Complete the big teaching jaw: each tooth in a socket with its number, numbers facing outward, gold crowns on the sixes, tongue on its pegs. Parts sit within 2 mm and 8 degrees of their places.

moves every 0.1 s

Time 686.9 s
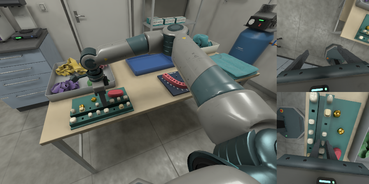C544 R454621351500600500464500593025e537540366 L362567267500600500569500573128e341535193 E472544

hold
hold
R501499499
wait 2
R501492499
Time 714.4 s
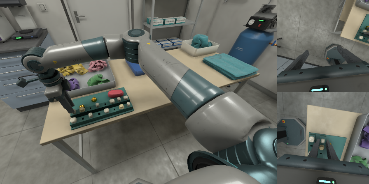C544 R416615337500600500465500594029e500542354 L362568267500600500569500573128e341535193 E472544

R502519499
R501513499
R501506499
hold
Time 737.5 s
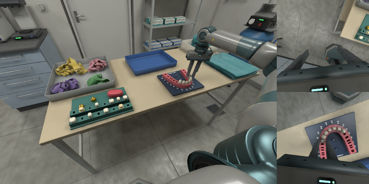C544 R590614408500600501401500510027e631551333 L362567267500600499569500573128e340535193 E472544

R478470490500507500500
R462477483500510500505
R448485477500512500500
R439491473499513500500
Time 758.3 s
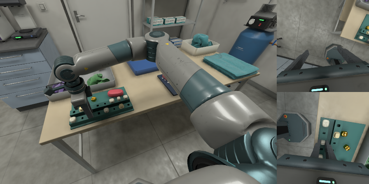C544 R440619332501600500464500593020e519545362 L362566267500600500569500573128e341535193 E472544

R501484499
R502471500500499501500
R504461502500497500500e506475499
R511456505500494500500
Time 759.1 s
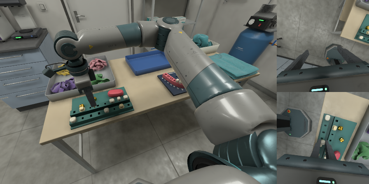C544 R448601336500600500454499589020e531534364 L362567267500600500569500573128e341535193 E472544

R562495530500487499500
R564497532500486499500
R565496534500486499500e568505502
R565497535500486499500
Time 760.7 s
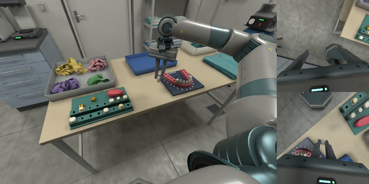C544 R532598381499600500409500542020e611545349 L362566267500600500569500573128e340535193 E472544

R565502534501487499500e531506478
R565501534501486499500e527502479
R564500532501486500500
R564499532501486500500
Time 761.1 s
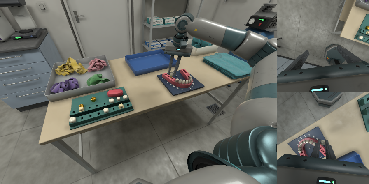C544 R553598392500600500404500527020e621546342 L362566267500600500569500573128e340535193 E472544

R564500533501486499500
R564500534501486499500
R563501534501486499500
R560502532501487499500
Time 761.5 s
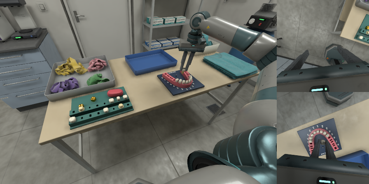C544 R572598402499600500401499513020e626548337 L362566267500600500569500573128e340534193 E472544

R554505528501488499500
R542510521501490499500
R528515514501492499500
R514517508
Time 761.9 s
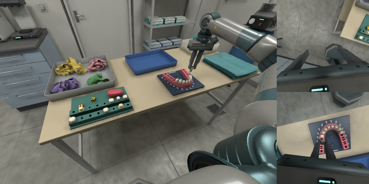C544 R590602412500600500400500499020e627549336 L362566267500600500569500573128e340534193 E472544

R505515503
R500513501
R498510499
R498508499
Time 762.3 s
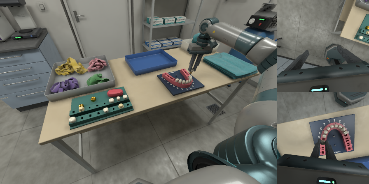C544 R591607413500600500400500497020e627550336 L362566267500600499569500573128e340534193 E472544

R499506499
R500504499
R500503498e499497501
hold
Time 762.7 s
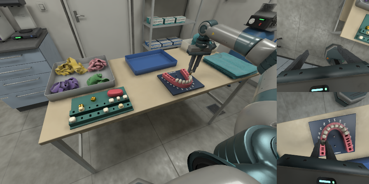C544 R591609413500600500400500497020e628551336 L362566267500600499569500573128e340534193 E472544

hold
R499499499
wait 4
R499498499
hold
hold
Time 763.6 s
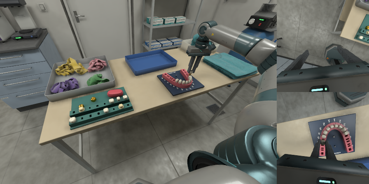C544 R591610413500600500400500497020e628551336 L362566267500600499569500573128e340535193 E472544

R499499499500499500500
R498501499
R497503499
R498505499
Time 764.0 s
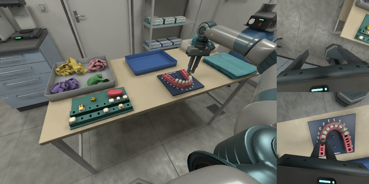C544 R590610413500600500400500496020e627551336 L362566267500600499569500573128e340535193 E472544

R499506499
R500506499
R501506499
R500506499
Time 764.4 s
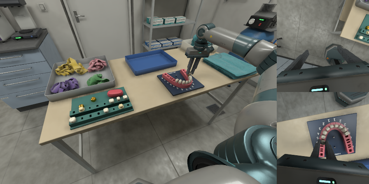C544 R590613413500600500400500496020e627551336 L362566267500600499569500573128e340535193 E472544

R500506499
R500506499
R500506499
R500507499
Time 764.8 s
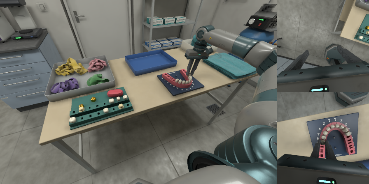C544 R590615413500600500400500496020e627552336 L362566267500600500569500573128e340535193 E472544

R499507499
R499507499
R499506499
R499505499
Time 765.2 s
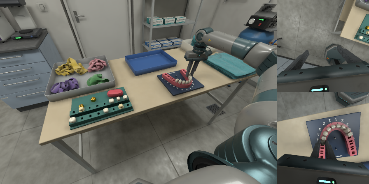C544 R590618413501600500400501496020e627553336 L362566267500600499569500573128e340535193 E472544

hold
hold
hold
R500499499500500500500
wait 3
R500499499
hold
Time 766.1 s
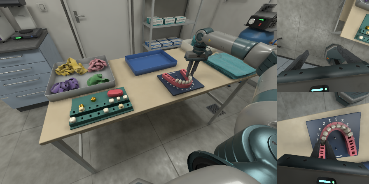C544 R590618413501600500400501496020e628553336 L362566267500600499569500573128e340535193 E472544

hold
hold
R500499499500500500514
R500499499500500500508
hold
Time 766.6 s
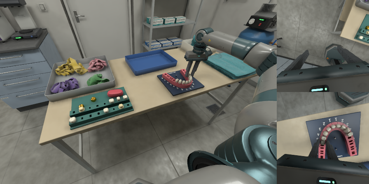C544 R590618413501600500400501496028e628553336 L362566267500600499569500573128e340535193 E472544

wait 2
R500495498
R499490498
R497481497500502501500
R495471496500504501500
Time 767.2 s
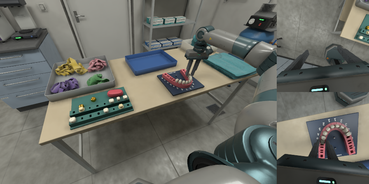C544 R590615412500600500400500496028e628552336 L362566267500600499569500573128e340535193 E472544

R485469491500508500500
R470472484500511500503
R455481477500514500500
R444488472500517500500
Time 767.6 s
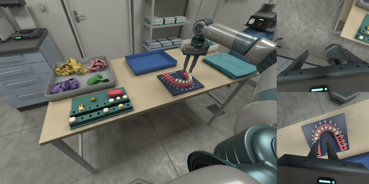C544 R579606407500600501401500510031e627550336 L362566267500600499569500573128e340535193 E472544

R439493470500518500500
R438497470499519500500e483495515
R437499470499518501500
R436499471499519501500
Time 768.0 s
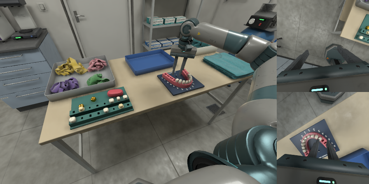C544 R559604398501600501405500531031e623549340 L362566267500600499569500573128e340535193 E472544

R435498470500518501500
R436498469500519501500
R437499469499519501500
R438500471499519501500
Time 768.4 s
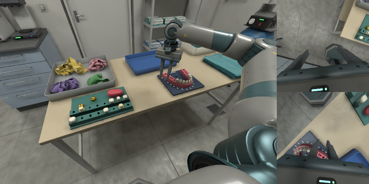C544 R537604388500600501414500551031e614548348 L362566267500600499569500573128e340534193 E472544

R438500471499519501500e460495525
R438500470500518500500e459493524
R437499468500518500500e455494524
R435499468500518501500e448494524
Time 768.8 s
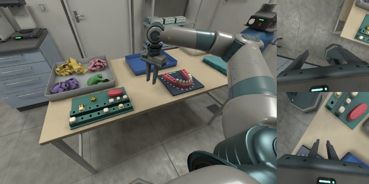C544 R516605379501600501427500568031e600546356 L362566267500600499569500573128e340535193 E472544

R435500467500519501500e447494522
R436500467500519501500
R436500467500519501500
R435498469500519501500
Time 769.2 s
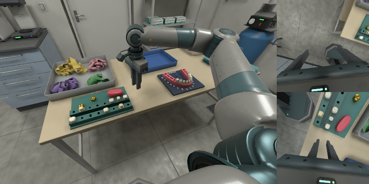C544 R495604368501600501443500582031e582543363 L362566267500600499569500573128e340534193 E472544

R438500471499518501500
R442503474499517501500
R453507478500514501500
R466509484500511501500
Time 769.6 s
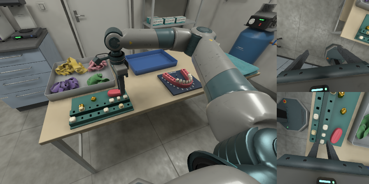C544 R476606360501600500460500592031e563543367 L362566267500600499569500573128e341534193 E472544

R480511490500507501500e478502502
R491511496e489503501
R497509499
R500508500
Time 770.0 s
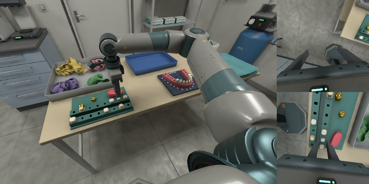C544 R472610359500600500464500593031e557544367 L362566267500600500569500573128e340535193 E472544

R501506500500500500500
R501504499
R501502499
hold
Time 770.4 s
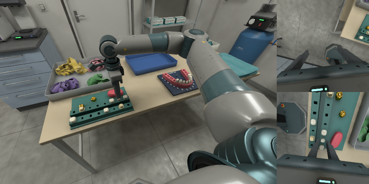C544 R472611359500600500464500593031e557545367 L362566267500600500569500573128e340535193 E472544

R502500500
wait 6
R502500500
hold
hold
R502499499
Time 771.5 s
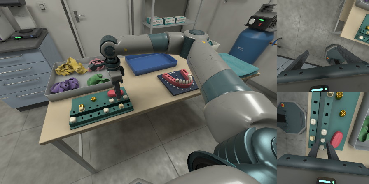C544 R473612359500600500464500593031e557545367 L362566267500600500569500573128e340535193 E472544

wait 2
R501503499
R501508499
R501515499
R502520500
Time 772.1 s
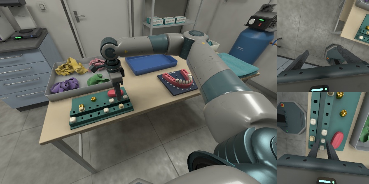C544 R473614359500600500464500593031e557547367 L362566267500600500569500573128e340535193 E472544

R502518500
R502513500
hold
R502502499
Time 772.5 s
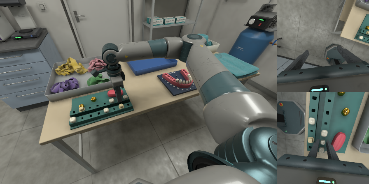C544 R473619359500600500464500593031e557550368 L362566267500600500569500573128e340535193 E472544

hold
R501500499500501500469
hold
hold
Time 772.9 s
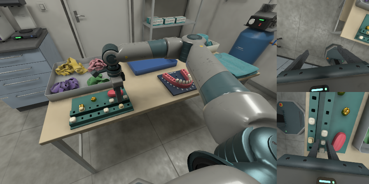C544 R473620359500600500465500594031e557550368 L362566267500600500569500573128e340535193 E472544

hold
hold
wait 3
R501491500
R501482500
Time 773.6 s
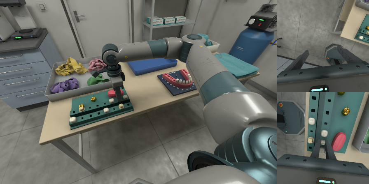C544 R473619359501600500465500594020e557550368 L362566267500600500569500573128e340535193 E472544

R500468501500502501500
R501459501500505500500
R509456504500510500500
R520459509500514500500
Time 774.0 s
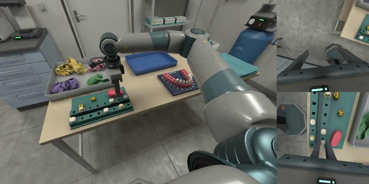C544 R473607359500600500469500595020e558544367 L362566267500600500569500573128e341535193 E472544

R537468516500518500500
R551478522500520500500e548488492
R560487526500522500500
R563494528500523500500
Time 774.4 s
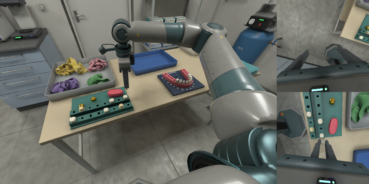C544 R487599366500600500491500600020e572539365 L362566267500600500569500573128e340535193 E472544

R562497528500523500500
R562500529500523499500
R562500529500524499500
R563500530500524499500
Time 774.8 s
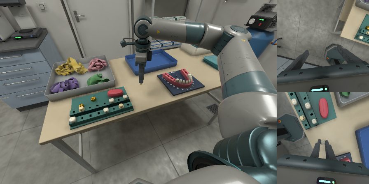C544 R508598376500600500518500598020e591541359 L362566267500600500569500573128e340535193 E472544

R564500530500523500500e547504479
R565499531500523500500
R566500531500523500500
R566501531500523499500
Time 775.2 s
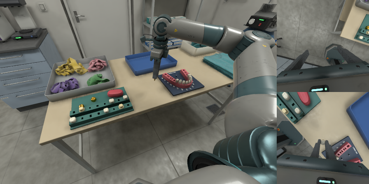C544 R529599386499600499544501590020e606543352 L362566267500600500569500573128e340535193 E472544

R566501531501523499500
R566500531501523499500
R562503529501523499500
R557506526501521499500
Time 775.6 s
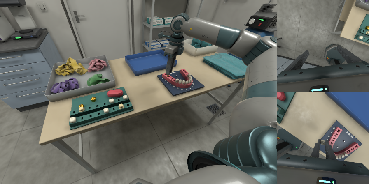C544 R550600396499600499566501575020e617546345 L362566267500600500569500573128e340535193 E472544

R543511520500517499500
R529515513501513500500
R515516507501508500500e505503496
R507515502e502500498
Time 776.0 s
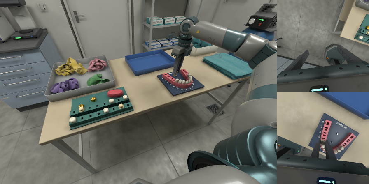C544 R562604402500600500578501563020e621548341 L362566267500600500569500573128e340535193 E472544

R502512500e500500500
R500510499500501500500
R499508499
R499507499
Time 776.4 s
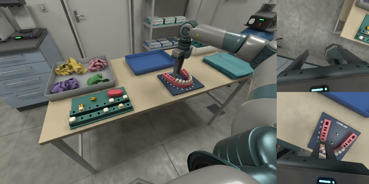C544 R562608402500600500579500561020e622548341 L362566267500600500569500573128e340535193 E472544

R499505499
R500503499
hold
hold
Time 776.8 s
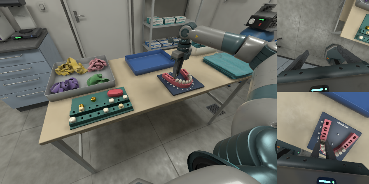C544 R562610402500600500579500561020e622548341 L362566267500600499569500573128e340535193 E472544

hold
hold
hold
R499499499
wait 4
R500499498
R501501498
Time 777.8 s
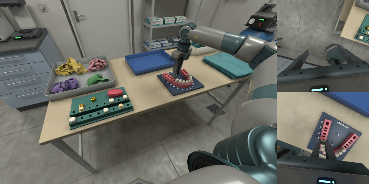C544 R562610402500600500579500561020e622548341 L362566267500600499569500573128e340535193 E472544

R502503498
R502505498
R502506498
R501507498
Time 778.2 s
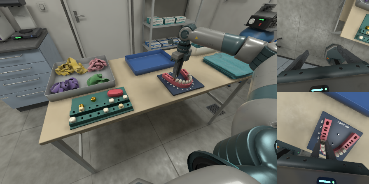C544 R562611402500600500579500561020e622549341 L362566267500600499569500573128e340535193 E472544

R501507499
R501507499
R501506499
R500506499
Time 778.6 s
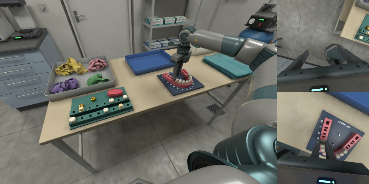C544 R563614402500600500579500561020e622550341 L362566267500600499569500573128e340535193 E472544

R500507499
R500507498
R500507498
R500507498
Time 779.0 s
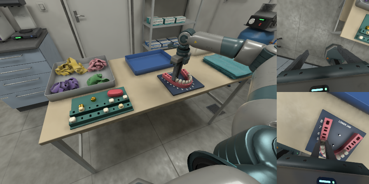C544 R563616402500600500579500561020e622550341 L362566267500600499569500573128e340535193 E472544

R500507498
hold
hold
hold
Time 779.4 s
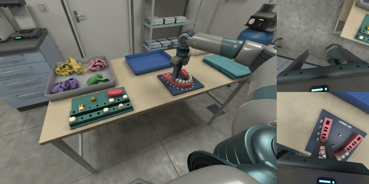C544 R563618402500600500579500561020e623551341 L362566267500600500569500573128e340535193 E472544

R500499500500500500500
hold
hold
hold
R500499499500500500514
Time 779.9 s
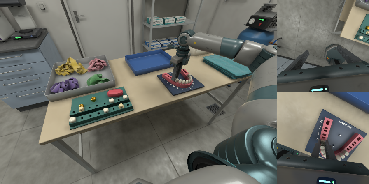C544 R563617402500600500579500561020e622551341 L362566267500600499569500573128e340535193 E472544

R501499499500500500507
hold
hold
hold
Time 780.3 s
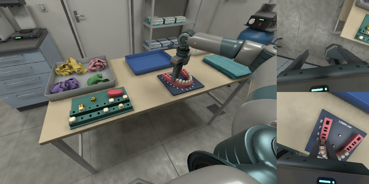C544 R563617402500600500579500561027e622551341 L362566267500600499569500573128e340535193 E472544

R500494499
R499488498500499500500
R498477497500496500500
R495469495500493500500
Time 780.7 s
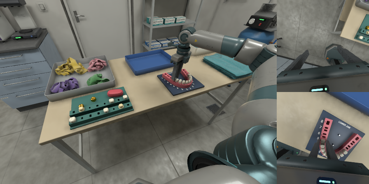C544 R563614402500600500578500562027e622550341 L362566267500600499569500573128e340535193 E472544

R484468489500489500500
R471474481500485500505
R457483472500481500500
R449492464500479500500
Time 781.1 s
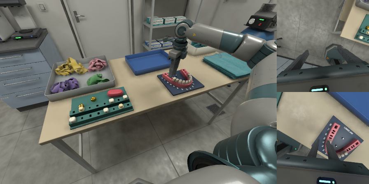C544 R555606397500600500568500574032e620548343 L362566267500600499569500573128e340535193 E472544

R445496461499478500500e479493516
R444497459499477500500
R444498460499477500500
R444499460500477500500
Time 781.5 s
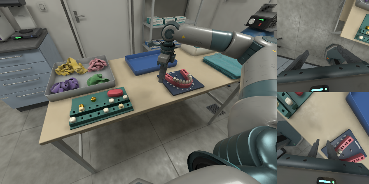C544 R534605383500600500543500590032e613546348 L362566267500600499569500573128e340535193 E472544

R443500461500477500500
R443499461500477500500e459493523
R442499461499477500500e455491523
R442498460499477501500
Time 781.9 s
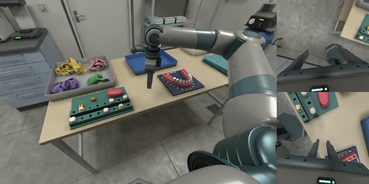C544 R517605372501600501521499598032e600544356 L362566267500600499569500573128e340535193 E472544

R442499460499477501500
R443500459499477501500
R443500459500477500500
R443500460500477500500
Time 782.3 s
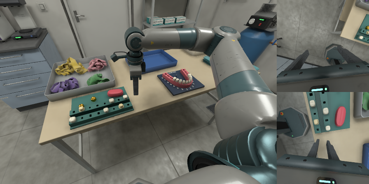C544 R495604357501600500491500600032e582542363 L362566267500600499569500573128e340534193 E472544

R447502463500478501500e440496512
R452505468499480501500
R463508475499484501500
R474511482500487501500
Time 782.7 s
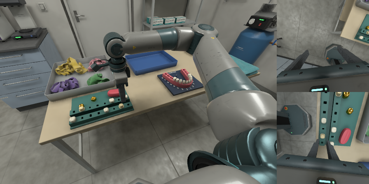C544 R479606347501600500469500595032e563541366 L362566267500600500569500573128e341534193 E472544

R486512490500492501500
R495511496
R500509499
R502507500
